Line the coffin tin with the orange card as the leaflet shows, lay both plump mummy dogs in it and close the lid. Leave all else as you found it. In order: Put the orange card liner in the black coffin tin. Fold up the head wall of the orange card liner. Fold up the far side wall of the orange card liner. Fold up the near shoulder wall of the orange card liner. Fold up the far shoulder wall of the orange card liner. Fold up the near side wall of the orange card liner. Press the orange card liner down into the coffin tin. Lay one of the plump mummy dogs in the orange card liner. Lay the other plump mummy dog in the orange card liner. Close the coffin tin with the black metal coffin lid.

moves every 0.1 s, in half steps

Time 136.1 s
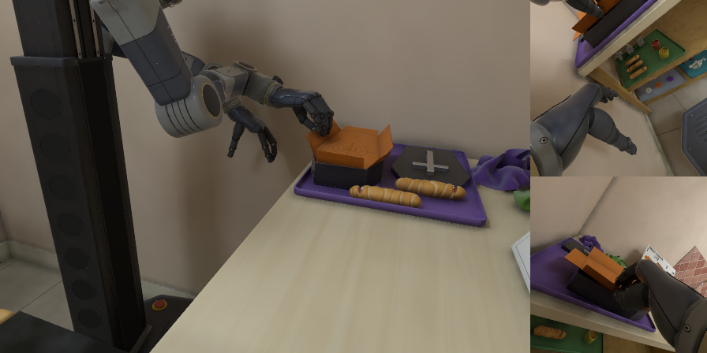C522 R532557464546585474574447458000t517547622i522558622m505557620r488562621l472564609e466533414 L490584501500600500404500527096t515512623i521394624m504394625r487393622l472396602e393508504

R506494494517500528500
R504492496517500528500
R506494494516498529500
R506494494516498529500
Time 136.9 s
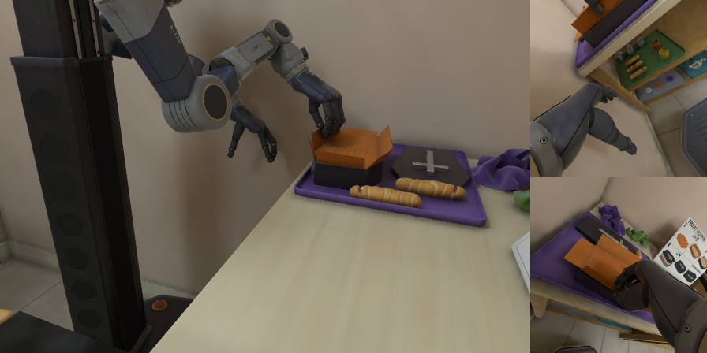C522 R534556463505600497588494452000t517547622i522558622m505558620r488562621l472564609e469532413 L490584501500600500404500527096t515512623i521394624m504394625r487393622l472396602e393508504

R508496494516498529500
R508496494516498529500
R507498493516500529500
R506500494516500529500
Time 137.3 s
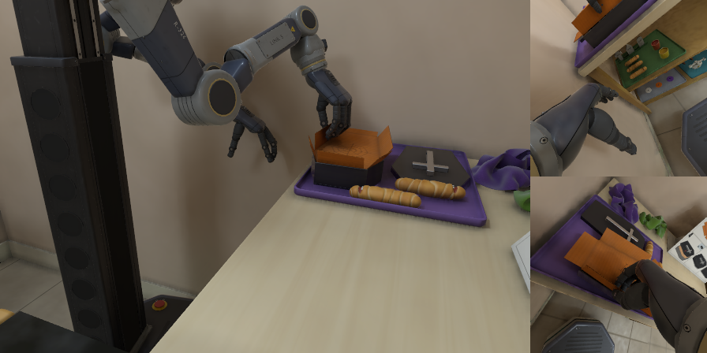C522 R535556463483598509587519454000t517547622i522558622m505558620r488562621l472564609e473529414 L490584501500600500404500527096t515512623i521394624m504394625r487393622l472396602e393508504

R506500494516500529500
R507500493515500528500
R506500494515500528500
R506502494516500529500
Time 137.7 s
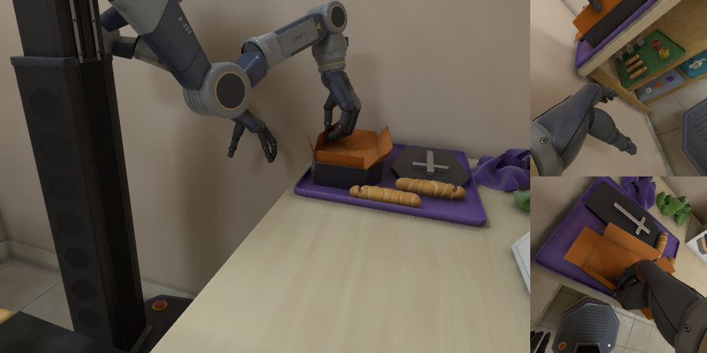C522 R536555462462590520580543458000t517547622i522558622m505558620r488562621l472564609e478526415 L490584501500600500404500527096t515512623i521394624m504394625r487393622l472396602e393508504

R506502494516502529500
R506502494516502529500
R506504494515500528500
R503504494514500525500
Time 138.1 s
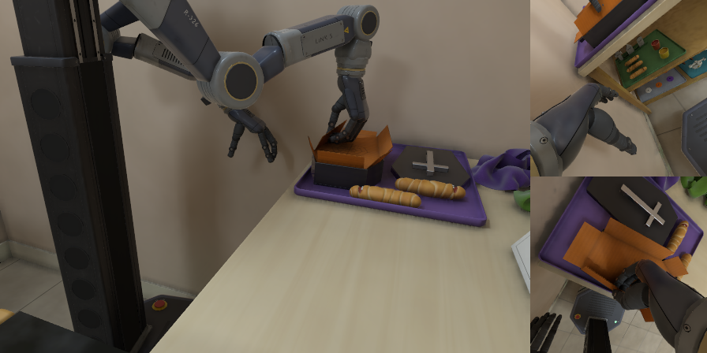C522 R537556462446579529570562463000t517547622i522558622m505558620r488562621l472564609e483521416 L490584501500600500404500527096t515512623i521394624m504394625r487393622l472396602e393508504

R500500497510500515500
hold
hold
hold
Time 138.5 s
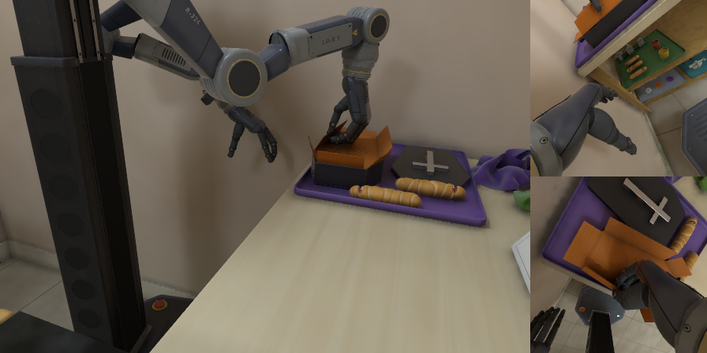C522 R537556461440574532565568466000t517547622i522558622m505558620r488562621l472564609e485520416 L490584501500600500404500527096t515512623i521394624m504394625r487393622l472396602e393508504

hold
R493498502493502490500
R490496504487502479500
R489494503486502475500
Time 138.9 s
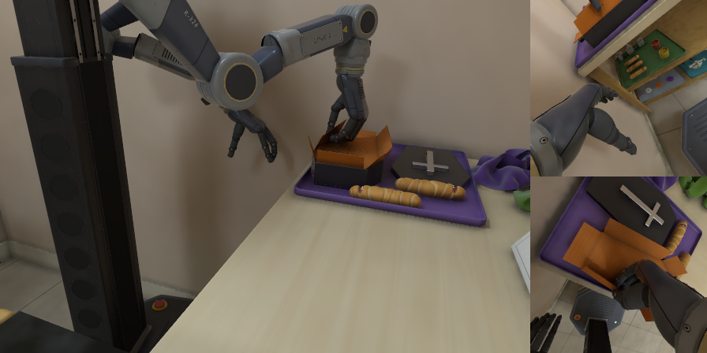C522 R537555462448581527571559462000t517547622i522558622m505558620r488562621l472564609e483521416 L490584501500600500404500527096t515512623i521394624m504394625r487393622l472396602e393508504

R489496503485502472500
R490498504485500472500
R492498503485500472500
R490498502485500472500
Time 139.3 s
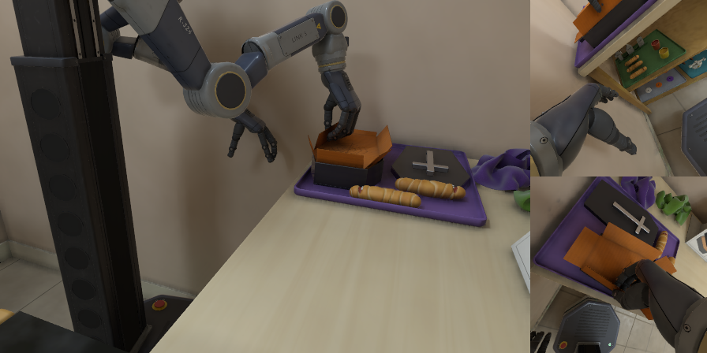C522 R536555462467593518582537456000t517547622i522558622m505558620r488562621l472564609e478526415 L490584501500600500404500527096t515512623i521394624m504394625r487393622l472396602e393508504

R490498502484502473500
R489498500486502475500
R489498500485500472500
R489498500485500472500
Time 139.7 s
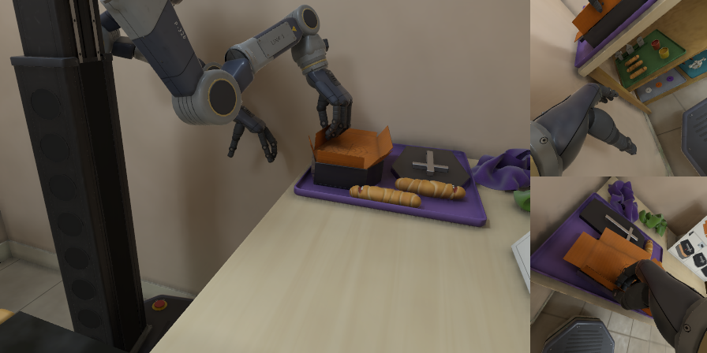C522 R535555462487599507587514453000t517547622i522558622m505558620r488562621l472564609e473529414 L490584501500600500404500527096t515512623i521394624m504394625r487393622l472396602e393508504

R490500499485500472500
R490500499485500472500
R490502499486500475500e490508490
R494500500493500485500
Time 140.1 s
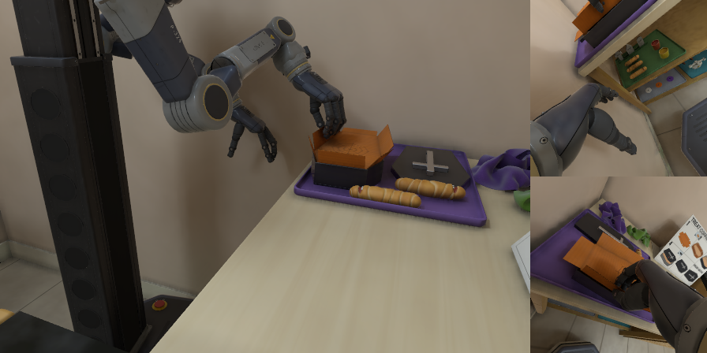C522 R534556462506600496588492453000t517547622i522558622m505558620r488562621l472564609e470532412 L490584501500600500404500527096t515512623i521394624m504394625r487393622l472396602e393508504

hold
R499500499500500500500
hold
hold
hold
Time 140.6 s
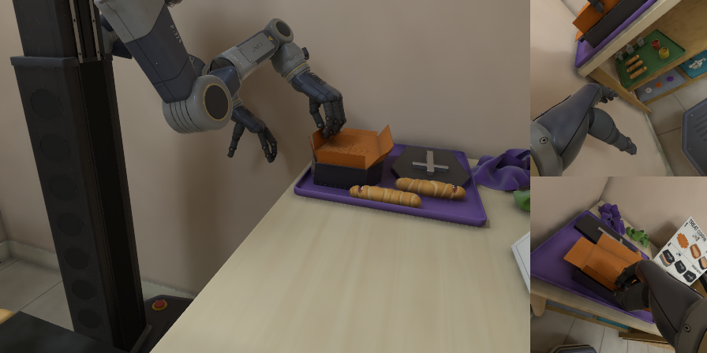C522 R534556462507600496588492453000t517547622i522558622m505558620r488562621l472564609e470532412 L490584501500600500404500527096t515512623i521394624m504394625r487393622l472396602e393508504

R496500499499500496500
R494500500496500490500
R494502500494500489500
R496502501494500489500
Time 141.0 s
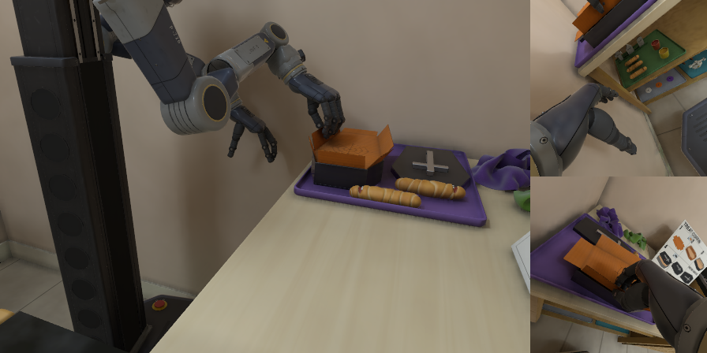C522 R534556462512599493587486453000t517547622i522558622m505558620r488562621l472564609e469532412 L490584501500600500404500527096t515512623i521394624m504394625r487393622l472396602e393508504

R496502501494500489500
R494502500496500490500
R496502499497500494500
hold
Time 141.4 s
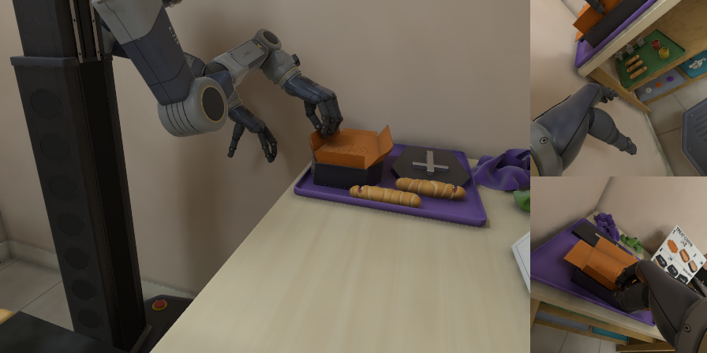C522 R533557463519598490586479454000t517547622i522558622m505558620r488562621l472564609e468533411 L490584501500600500404500527096t515512623i521394624m504394625r487393622l472396602e393508504

hold
hold
Rt499502499i500495498m500496498
Rt500501500i500499500m500499500
Rt500499500i500502500m500502500r500502500l500502500
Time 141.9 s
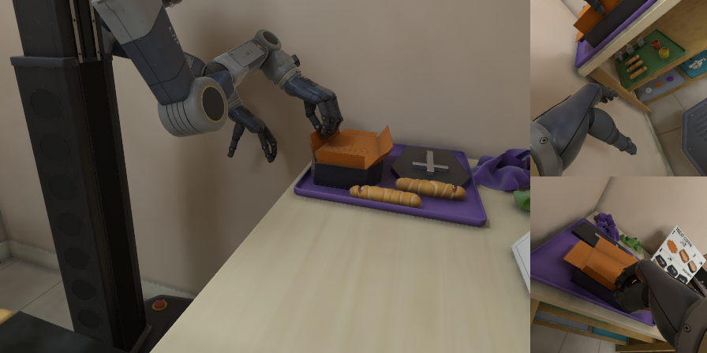C522 R533557463519598489586478454000t517545622i522558622m505557620r488562621l472564609e468533411 L490584501500600500404500527096t515512623i521394624m504394625r487393622l472396602e393508504

Rt500499499i500504500m500504500r500503500l500503500
Rt500498499i500504500m500505500r500505500l500505500
Rt499486501i500510502m500510502r500508500l500508500
Rt498474502i500520503m500519504r500514500l500515500
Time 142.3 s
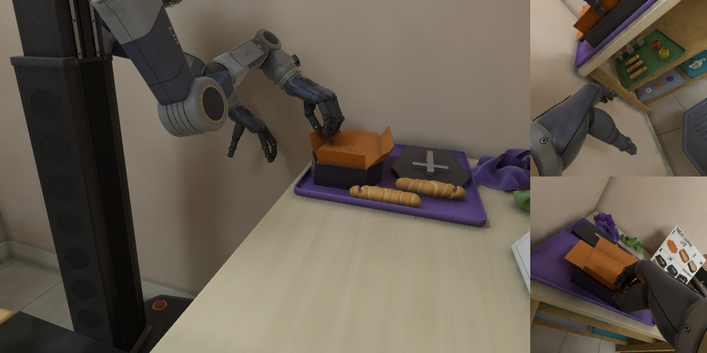C522 R533557463519598489586478454007t517541622i522564623m505563621r488567621l472569609e468533411 L490584501500600500404500527096t515512623i521394624m504394625r487393622l472396602e393508504

Rt498471502i500523502m500520504l500515501
Rt499479501i499515501m500515503r500513500l501510500
Rt499488500i499505500m500505501l500505500
Rt500495500i499499500r500505500l500502500
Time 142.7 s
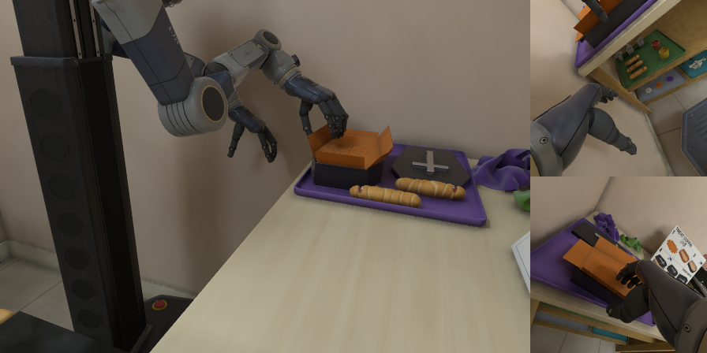C522 R533557463519598489586478454056t515513624i521585625m504583625r488582622l473583609e468533411 L490584501500600500404500527096t515512623i521394624m504394625r487393622l472396602e393508504

hold
Rm499500500l500501500
hold
Rm500501500
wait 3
R497492500
